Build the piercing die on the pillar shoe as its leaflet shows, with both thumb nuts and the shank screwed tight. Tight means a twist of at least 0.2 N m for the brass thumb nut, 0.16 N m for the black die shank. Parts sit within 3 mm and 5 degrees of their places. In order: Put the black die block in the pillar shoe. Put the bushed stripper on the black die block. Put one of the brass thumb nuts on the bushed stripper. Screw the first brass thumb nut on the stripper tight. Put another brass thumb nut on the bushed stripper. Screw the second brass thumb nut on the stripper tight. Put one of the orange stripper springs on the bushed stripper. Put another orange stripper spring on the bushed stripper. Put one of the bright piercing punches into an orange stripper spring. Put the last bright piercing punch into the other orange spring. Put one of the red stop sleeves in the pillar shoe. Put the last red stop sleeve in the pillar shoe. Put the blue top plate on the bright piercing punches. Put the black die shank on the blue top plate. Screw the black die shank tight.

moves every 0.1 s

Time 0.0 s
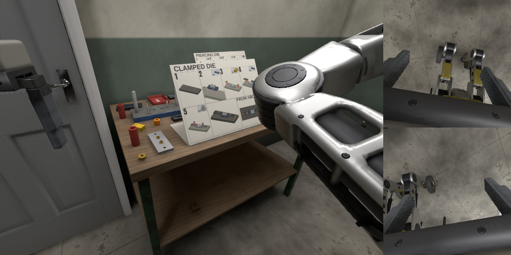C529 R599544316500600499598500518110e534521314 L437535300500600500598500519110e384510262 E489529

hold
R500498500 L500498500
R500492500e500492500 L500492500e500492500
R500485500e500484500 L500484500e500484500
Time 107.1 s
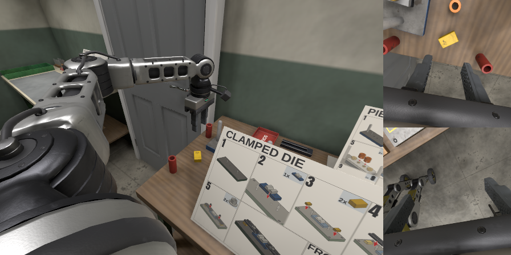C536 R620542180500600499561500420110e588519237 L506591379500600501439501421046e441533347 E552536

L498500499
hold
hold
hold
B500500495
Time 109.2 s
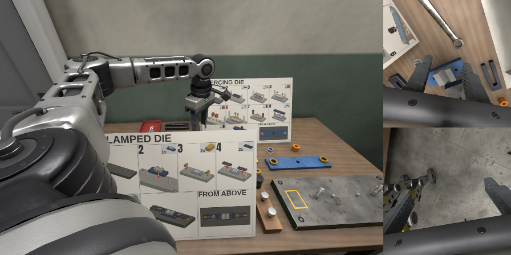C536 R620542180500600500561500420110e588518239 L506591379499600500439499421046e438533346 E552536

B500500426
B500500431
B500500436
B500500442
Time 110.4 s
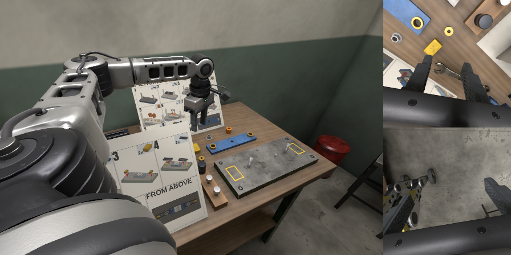C536 R620542180500600499561500420110e588519237 L505591379499600500439499421046e441533347 E552536

hold
hold
hold
hold
L501505499500498500500
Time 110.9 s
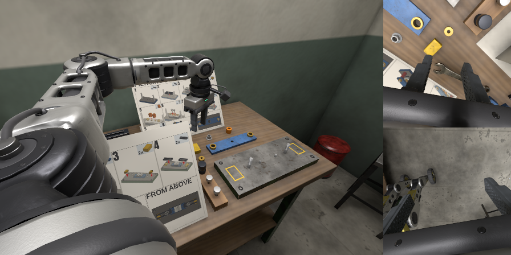C536 R620542180500600499561500420110e588519237 L506591379499600500439499421046e441533347 E552536

L501512498500496500500
L501524498500493500500
L502534498500489500500
L502540497500488500500
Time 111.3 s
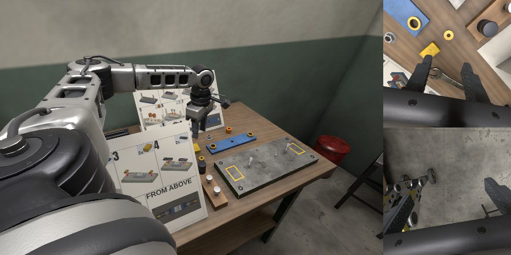C536 R620542180500600499561500420110e588519237 L506600378499600500448499415046e442535348 E552536

L501538496500488499500
L501528497500491499500
L501517498501495500500
L501507499501498500500
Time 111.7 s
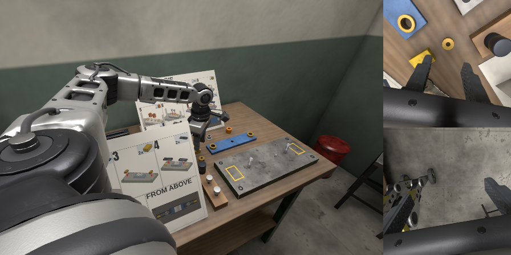C536 R620542180500600499561500420110e588519237 L507613377500600500459500409046e444538348 E552536

L500502500500499500500
hold
hold
L501505499500500500493
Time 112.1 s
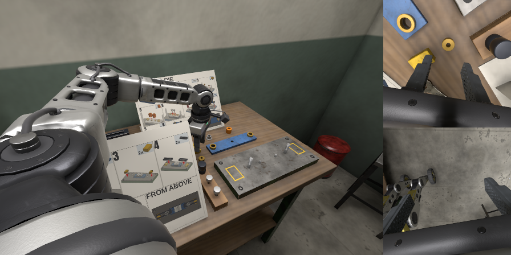C536 R620542180500600499561500420110e588519237 L507613377500600500460500408046e444538348 E552536

L502512499
L505521498
L507527498
L507529499e514506503
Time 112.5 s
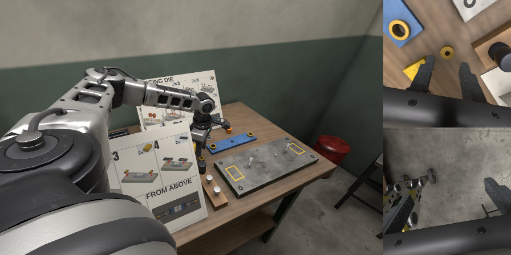C536 R620542180500600499561500420110e588519237 L509621376499600500460500408039e447541349 E552536

L505528500
L502521500
L499514500
L499506500
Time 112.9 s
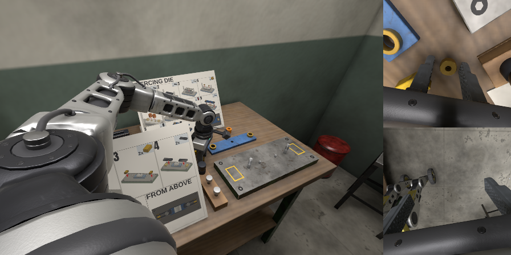C536 R620543180500600499561500420110e588519237 L510631376500600500460500408039e451543350 E552536

L499502500
hold
L500500500500500500461
hold
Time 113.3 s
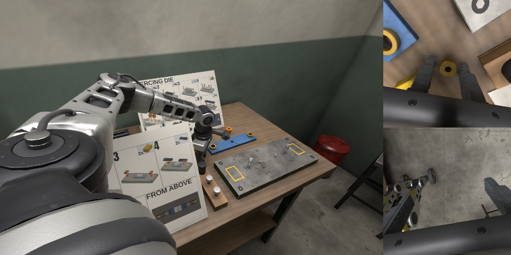C536 R620542180500600499561500420110e588519237 L510632376500600500460500408025e451544350 E552536

hold
hold
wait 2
L500494500
L499488500
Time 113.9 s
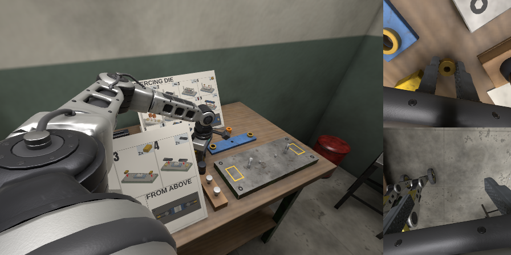C536 R620542180500600499561500420110e588519237 L510630376500600500460500408025e451543350 E552536

L498478500
L497469501500499500500
L497458502499497500500
L496452502499494500500
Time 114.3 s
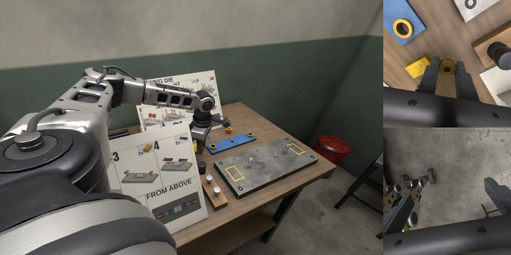C536 R620542180500600499561500420110e588519237 L508615377500600500463500407025e446540349 E552536

L495449503500492500500
L491450504500490500500
L484455508500489500500
L476462514500488500500
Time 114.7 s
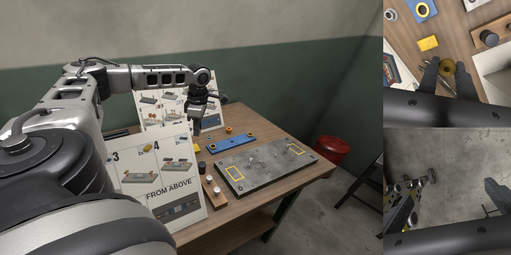C536 R620543180500600499561500420110e588519237 L503595379500600500477500403025e440535347 E552536

L467472519499488500500
L461483522499489501500
L462492520500491501500
L468498516501493500500
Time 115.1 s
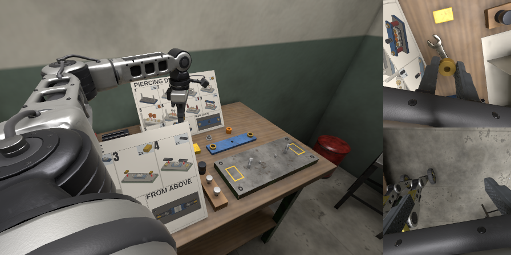C536 R620542180500600499561500420110e588519237 L488588388500600500493500400025e432534344 E552536

L477500511500495500500
L485501507500497500500
hold
L498500501
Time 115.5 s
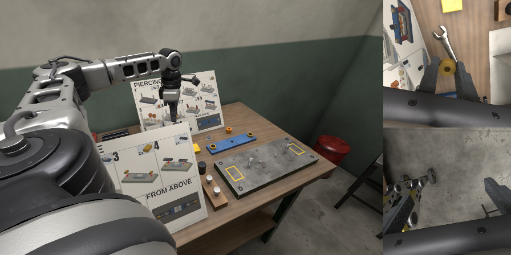C536 R620542180500600499561500420110e588519237 L482589391500600500496500400025e429535342 E552536

hold
hold
L500500500500499500500 B500500503
B500500512
B500500525
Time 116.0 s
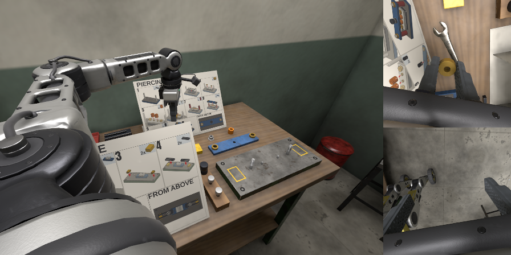C536 R620543180500600499561500420110e588519236 L482589391500600500497500400025e430535343 E552536

R500500501 L499500500 B500500539
L498500500 B500500551
R500500501 B500500560
B500500567
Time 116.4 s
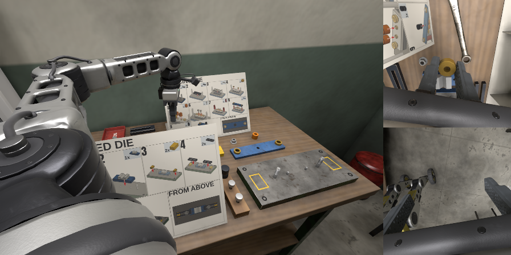C536 R620543180500600499561500420110e588519234 L482589391500600500497500400025e432535343 E552536

R500500501 B500500573
L499500500 B500500576
B500500576
B500500573
